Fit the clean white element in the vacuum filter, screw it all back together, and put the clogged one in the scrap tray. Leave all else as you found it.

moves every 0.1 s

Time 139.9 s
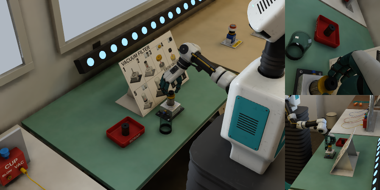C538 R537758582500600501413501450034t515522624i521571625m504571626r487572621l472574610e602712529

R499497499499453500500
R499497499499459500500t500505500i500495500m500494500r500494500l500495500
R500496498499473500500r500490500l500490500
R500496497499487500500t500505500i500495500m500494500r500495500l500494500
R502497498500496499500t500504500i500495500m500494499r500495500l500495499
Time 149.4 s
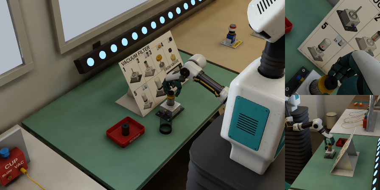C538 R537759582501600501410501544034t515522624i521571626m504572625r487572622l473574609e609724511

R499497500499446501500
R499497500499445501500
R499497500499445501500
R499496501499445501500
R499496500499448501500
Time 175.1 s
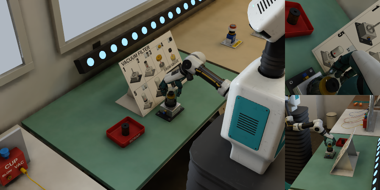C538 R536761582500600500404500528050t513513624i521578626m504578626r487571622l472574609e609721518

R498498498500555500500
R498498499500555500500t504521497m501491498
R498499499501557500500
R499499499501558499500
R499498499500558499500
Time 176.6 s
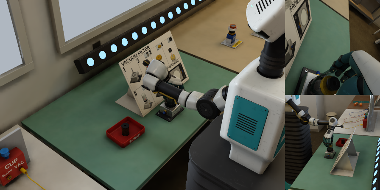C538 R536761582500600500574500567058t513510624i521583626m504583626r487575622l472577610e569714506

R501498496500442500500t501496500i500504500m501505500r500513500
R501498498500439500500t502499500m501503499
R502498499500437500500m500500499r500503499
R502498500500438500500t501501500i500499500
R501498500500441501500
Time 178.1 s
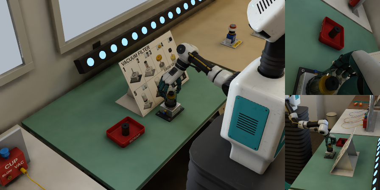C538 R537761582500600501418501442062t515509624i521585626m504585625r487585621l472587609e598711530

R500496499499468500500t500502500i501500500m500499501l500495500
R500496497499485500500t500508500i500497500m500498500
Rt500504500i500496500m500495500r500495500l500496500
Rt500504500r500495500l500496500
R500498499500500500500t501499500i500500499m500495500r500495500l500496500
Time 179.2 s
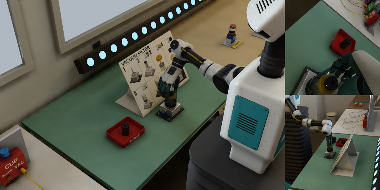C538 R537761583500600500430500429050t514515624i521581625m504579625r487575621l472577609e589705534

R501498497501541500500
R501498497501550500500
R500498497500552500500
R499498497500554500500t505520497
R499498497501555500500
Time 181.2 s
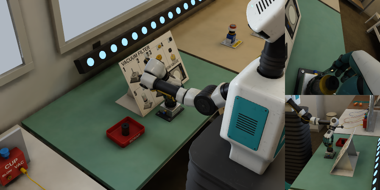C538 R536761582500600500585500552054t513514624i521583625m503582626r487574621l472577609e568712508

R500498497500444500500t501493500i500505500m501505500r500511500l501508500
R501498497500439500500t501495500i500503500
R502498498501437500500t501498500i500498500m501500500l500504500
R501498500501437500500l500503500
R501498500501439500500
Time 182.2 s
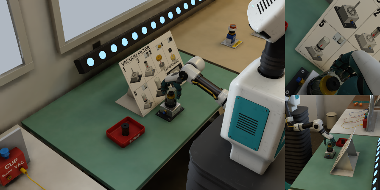C538 R537761582501600500413501549061t515509624i521585625m504585626r487585621l473587609e608724511

R500498500499446500500
R500498500499446500500
R500498501499445501500
R499497501499448501500
R499497500499451500500
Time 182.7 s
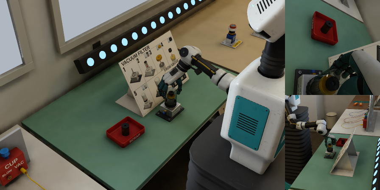C538 R537761582500600501410501457061t515509624i521585625m504585626r487585621l473587609e600712529

R499497498499461500500t500511500i500490500m500489500r500495500l500490500
R500497497499477500500t500505500i500497500m500498499r500494500l500494500
R501497498500490500500t500503500i500497500m500497499r500497500l500499499
R501497498t500502500i500498500m500499500r500493500l500496499
Rt500510499i500493500m500495500
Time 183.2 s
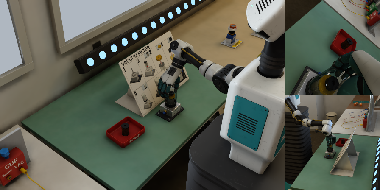C538 R536761582500600500433500426054t515512625i521581625m504580625r487580621l473581609e588704534

Rt501518498i500490499m500493499
Rt501521497i500489499
R500498499500509499500t501521496i500488498m500492498r500498500l500499500
R500498499500525499500l500499500
R501498498500539500500t501521497
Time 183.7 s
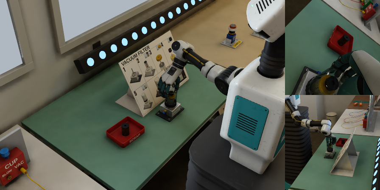C538 R536761582501600500422501437051t515513624i522580625m504579625r487573621l473576609e592707532

R501498498501548501500
R501498498500551500500
R500498498500554500500
R499498497501555500500
R499498497501555500500
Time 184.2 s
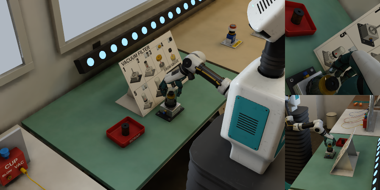C538 R537761582501600500403501523051t514514624i522580625m504579625r487573621l473575609e610721517

R499498498501555500500
R499498498501555500500t505520497i499488499
R499498498501555500500
R499498498500557499500
R499498498500559499500
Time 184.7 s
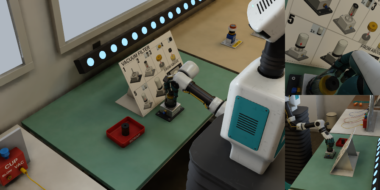C538 R537761582499600499466500594051t515514624i521580626m504579625r487573621l473575609e597727499

R498498498500561499500
R498498498500563498500
R497498498500563498500
R497498498500561499500
R498498499500557499500t503517498i499489499m500493499
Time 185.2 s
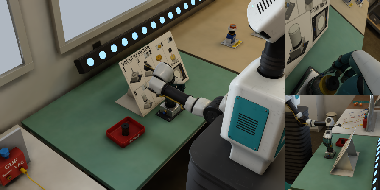C538 R536761582499600500568501574051t514514624i521580626m504580625r487573621l473575609e573718503

R498497498499540499500t502507500i500495500m500497500
R498497498499518499500t501499500i500501500m500501500r500501500l500501500
R499497498499489499500t501497500i500502500m500502500r500503500l500503500
R499498498499462500500t501495500i500504500m500504500r500505500l500505500
R501499496499445500500t500493500i500505500m501504500r500511500l501509500
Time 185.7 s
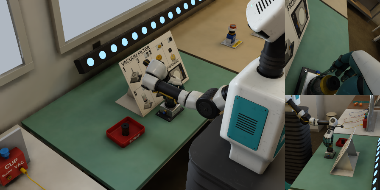C538 R536761582499600500576501565057t515512625i521584626m503583626r487576621l473578609e570715505

R501498497500439500500t500496500m501504500l501507501
R502498498501438500500i500501500m501502500l500504500
R501498499501438500500t500501500i500498500m500499500l499503500
R501498500501440500500
R500498500500442500500
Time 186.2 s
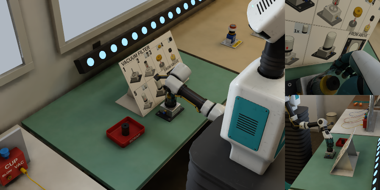C538 R536761582501600500477500597062t515508625i521585626m504585626r487585621l472587609e593727498

R500499500500443501500
R500498500500444501500
R501498500499445501500
R500498500499446500500
R500498500499446500500
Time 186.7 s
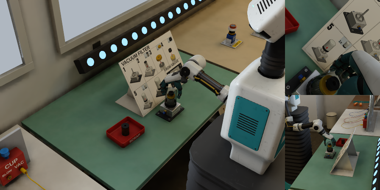C538 R537761582501600501406501534061t515509625i521585626m504585626r487585621l472587609e610723514

R500498500499445500500
R500497500498446501500
R499497500498448501500
R500497500499451500500
R500497499499458500500t500509500i500492500m500490500r500495500l500490500
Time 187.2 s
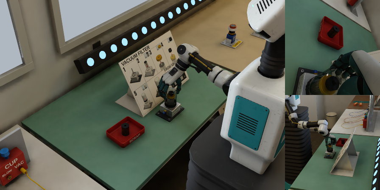C538 R537761583500600501417500444061t515509625i521585626m504585626r487585621l472587609e596709531

R500496498499474500500t500511500i500490500
R500496498499489499500i500491500m500494500r500495500l500496500
R501497498t500501499i500499499m500499499r500493500l500497500
Rt500509499i500495499m500497499
R501497498500500500500t501517497i500491498m500495498
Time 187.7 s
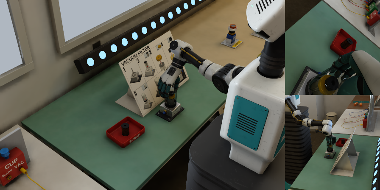C538 R536761582500600500432500426052t515513624i521581625m504579626r487576621l472577609e588704534

Rt501521497i500489499m500494499
R501497498500507500500t501521496i500488498m500492498r500498500l500498500
R501497498501523500500i499487499r500498500
R501497498501538500500
R501497498500547500500t503520497
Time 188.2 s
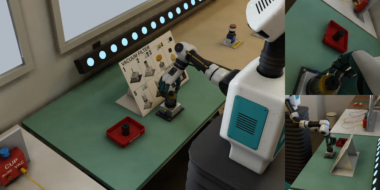C538 R537761582501600500414501449049t514515624i521580626m503578625r487573621l472575609e597710530

R500498497500551500500
R500498497500554500500
R500498497501554501500
R499498497501555500500
R499498497501555500500
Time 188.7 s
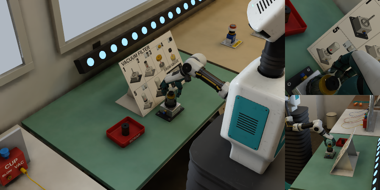C538 R537761582500600500408500539049t513515624i521580626m503579625r487573621l472575609e610723514

R499498497500555500500
R499498497500556500500
R498498497500556499500
R498498497500559498500
R497498498500562498500
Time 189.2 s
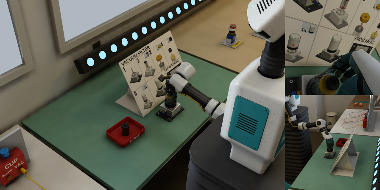C538 R537761582499600499483501599049t513515624i521581626m503579625r487573621l472575609e593727498

R497498498500563499500t505519497
R497498498500562499500
R497498499500562499500
R497497499500558499500t504518497i499488498
R497497499500542499500t502508499i500495499m500497499
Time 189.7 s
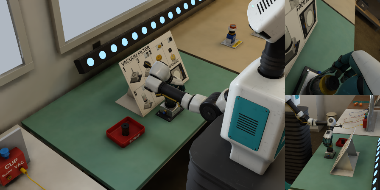C538 R537762582499600501580501560049t514515624i521581626m503579625r487573621l472575609e570715506

R498497499499521499500t500499500i500501500m500501500
R498497499499491499500t500497500i500502500m500502500r500503500l500503500
R499497498499464500500t501495500i500504500m500504500r500505500l500505500
R500498497500446500500t501493500i500505500m501505500r500512500l500512500
R501498497500440500500t501495500i501505500
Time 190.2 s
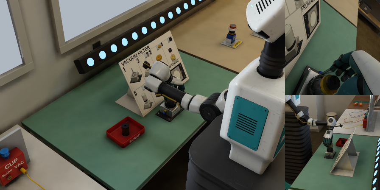C538 R536761582499600499563501578059t514510624i521586626m503584625r487578621l472581610e574719502

R501498499501438500500t501498500i500502500m501502500
R501498499501437500500i500498500m501500500
R501498500501438500500i500497500
R501498500500441500500m500499500
R500498500500443500500
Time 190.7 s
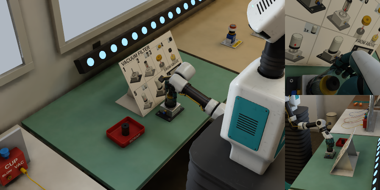C538 R537761582501600500460500592062t515508624i521586626m504586626r487585621l472587609e597727500

R500499499500444501500
R500499499499445501500
R500498500499446500500
R500498501499445500500
R500498500499446500500
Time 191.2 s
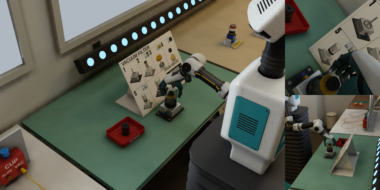C538 R537761582501600501401501517062t515508624i521585626m504585626r487585621l472587609e609721518

R500497500498445501500
R499497500498447501500
R499497501499450500500
R499497499499458500500t500509500i500492500m500492500r500495500l500492500
R500497498499473500500t500503500i500499500m500499500l500495500
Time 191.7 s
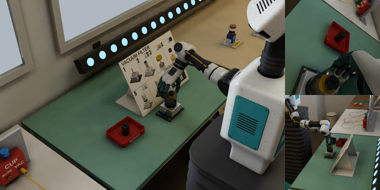C538 R536762583500600501425500434059t515510624i521584626m504584626r487584621l472585610e591706533

R501497497499488499500t500501500i500499500m500499500r500499500l500498500
Rt500499500m500494500r500495500l500497500
Rm500495500r500495500
Rm500495500
Rt500506500i500497500m500499499
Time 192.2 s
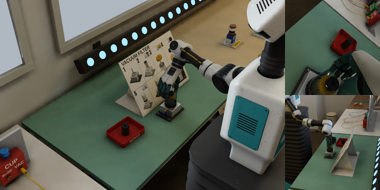C538 R536761582500600500433500426055t515511624i521583626m504579626r487577621l472579610e587704534

Rt501514499i500493500m500497499
Rt501521497i500489499m500495498
R501498499m500494499
R501498498t501520496i499488498m501491498r500498500l500498500
Rt501520497l500497500
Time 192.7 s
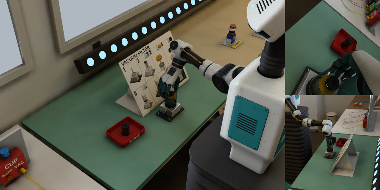C538 R537761582500600500432500426051t515515624i521581625m504580625r487575621l472577610e588704534

hold
hold
R501498499501518500500
R501498498501536500500
R502498498500547501500
R501498498500551501500
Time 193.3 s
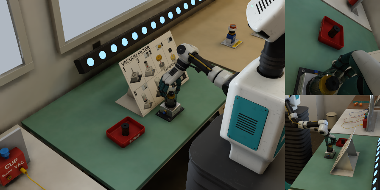C538 R537761582501600500409501459051t514514624i521581625m504580625r487574621l472576610e601712529

R501498498500553500500
R500498497500555500500
R500498497501554501500
R500498497501555501500t504519497i500488499m500490498
R500498497500554500500
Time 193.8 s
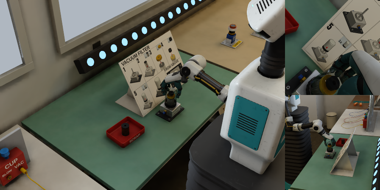C538 R537761582500600500414500552051t513515624i521581625m504580625r487574621l472576610e609725511

R499498498500555500500
R499498497501557499500
R499498497501558499500
R498498498500560499500
R498498498500562499500
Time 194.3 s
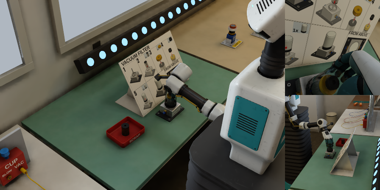C538 R537761582499600499498501600051t515515624i522582625m504580625r487574621l472576610e589726497

R498498498500564499500
R498498498501562499500
R498498499500560499500
R498498499500548499500t502511498i499493499m500495499
R499497499500528499500t500501500i500499500m500499500
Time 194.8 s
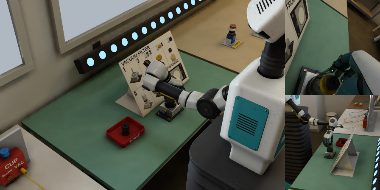C538 R536762582500600500585500552051t515515624i521582625m504580625r487574621l472576610e568712508

R499497498500505500500t501498500i500502500m500502500r500502500l500502500
R499497498500483500500t501496500i500504500m500504500r500505500l500505500
R500498498500464500500t501494500i500505500m500505500r500511500l500511500
R501499498500449500500i500504500
R502499498500442500500t500497500i500499500m501501500
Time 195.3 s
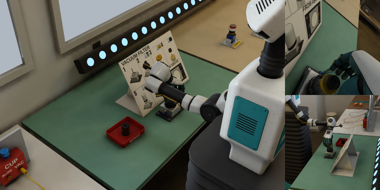C538 R536762582500600499561501579062t515509624i521587625m503585626r487583621l472586610e575719502

R502498499500438500500
R501498499500438500500l500501500
R501498499501439501500
R500498499501441501500t500501500
R500498500500443501500
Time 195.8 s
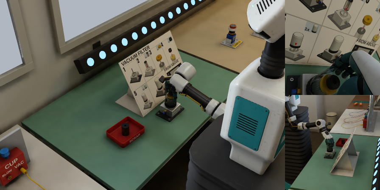C538 R537761581501600500459500591062t515508624i521585625m504585626r487585621l472588610e598728500

R500498500500444501500
R500498500499445501500
R500498499499445501500
R500498500499446501500
R500498500499446500500
